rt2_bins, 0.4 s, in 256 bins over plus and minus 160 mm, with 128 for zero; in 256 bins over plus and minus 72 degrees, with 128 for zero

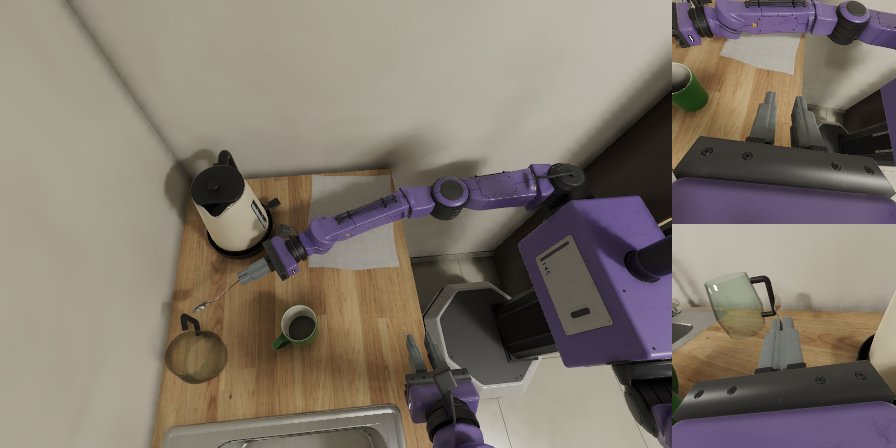R 878 -94 988, 91 42 -6, 42 -91 0, 2. L 531 105 1123, 0 -82 -57, -100 0 0, 22. Camera 686 167 1724, -4 -46 -89, -100 9 0

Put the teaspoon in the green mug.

0 131 140 127 128 128 117 255 128 128 128 128 128 128 197
